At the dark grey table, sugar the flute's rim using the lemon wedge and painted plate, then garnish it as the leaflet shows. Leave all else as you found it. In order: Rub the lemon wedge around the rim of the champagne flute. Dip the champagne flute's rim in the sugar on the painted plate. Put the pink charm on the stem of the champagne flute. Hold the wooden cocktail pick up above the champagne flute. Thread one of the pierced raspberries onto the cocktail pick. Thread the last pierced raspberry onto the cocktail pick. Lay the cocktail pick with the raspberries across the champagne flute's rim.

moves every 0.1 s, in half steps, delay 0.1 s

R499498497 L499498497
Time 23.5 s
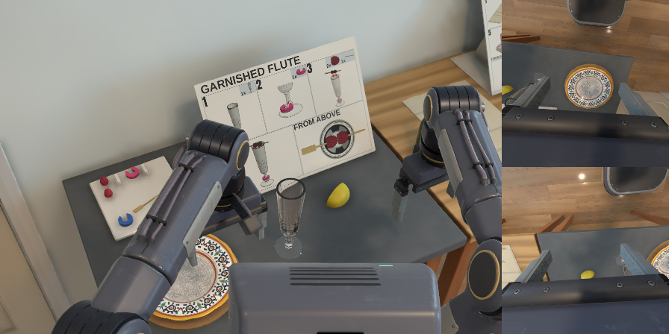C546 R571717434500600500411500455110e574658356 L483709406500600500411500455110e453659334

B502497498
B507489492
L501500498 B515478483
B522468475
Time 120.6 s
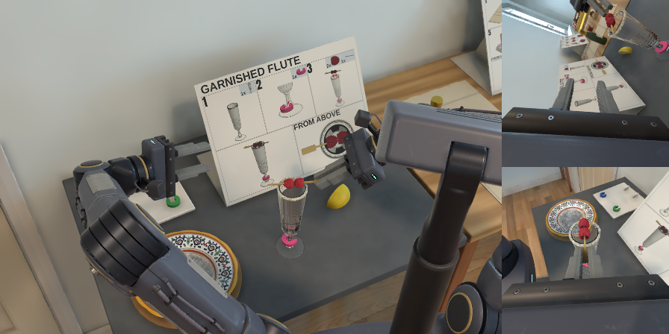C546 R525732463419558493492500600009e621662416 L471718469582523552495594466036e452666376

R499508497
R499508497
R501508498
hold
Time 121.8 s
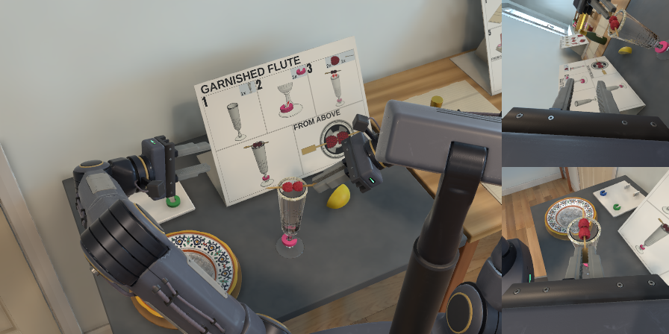C546 R525735463419558493492500600009e620663418 L471718469582523552495594466036e452666376

hold
hold
hold
hold
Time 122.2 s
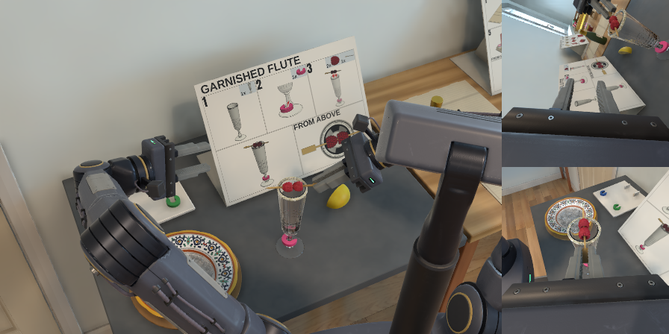C546 R525735463419558493492500600009e620663418 L471718469582523552495594466036e452666376

hold
hold
hold
R502500496500500500525
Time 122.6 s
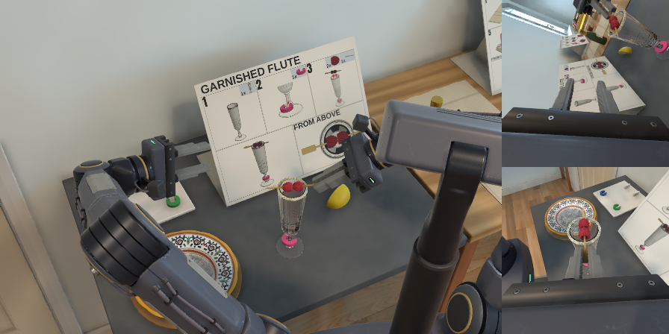C546 R525735463419558493492500600009e620663418 L471718469582523552495594466036e452666376

hold
R501498498
hold
hold
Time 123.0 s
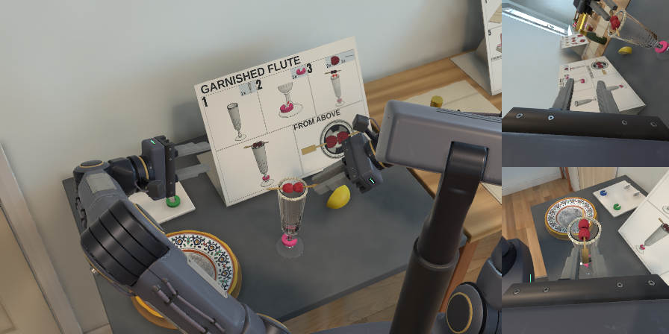C546 R525735463419558493492500600024e620663418 L471718469582523552495594466036e452666376

hold
hold
R505496498
R512494499
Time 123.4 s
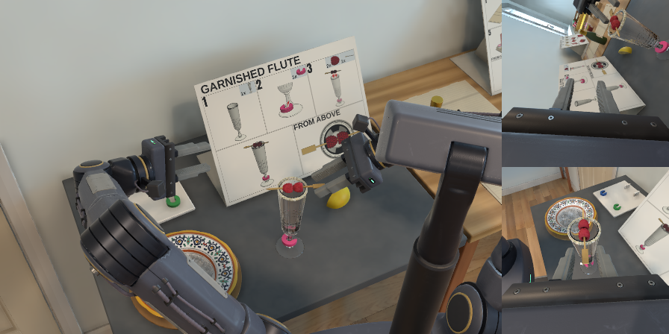C546 R525735463419558493492500600034e620663418 L471718469582523552495594466036e452666376

R521488502
R530480503
R543468503
R555456502
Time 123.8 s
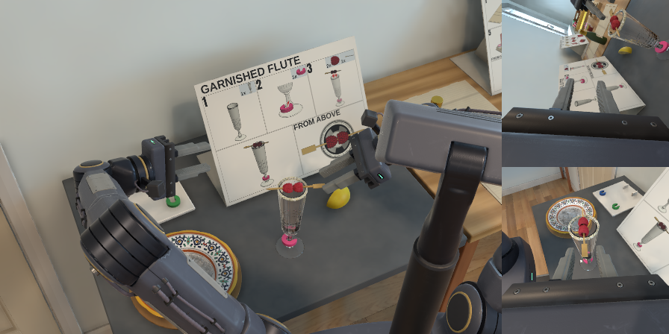C546 R530731464419558493492500600034e621662415 L471718469582523552495594466036e452666376

R556452503
R550452502
R538464501
R527476500
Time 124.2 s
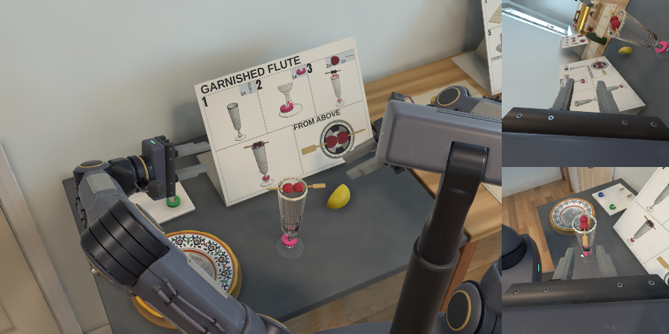C546 R541722465419558493492500600034e623660405 L471718469582523552495594466036e452666377

R516486499
hold
hold
hold
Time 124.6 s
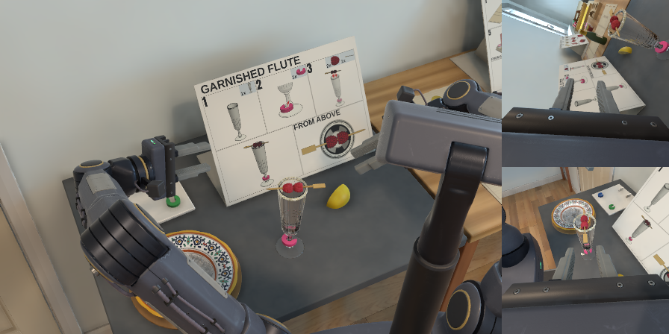C546 R543719465419558493492500600034e623660402 L471718469582523552495594466036e452666377

hold
hold
hold
hold
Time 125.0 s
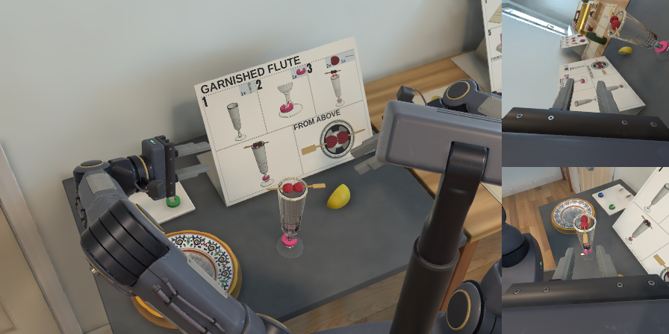C546 R543719465419558493492500600034e623660402 L471718469582523552495594466036e452666377

hold
hold
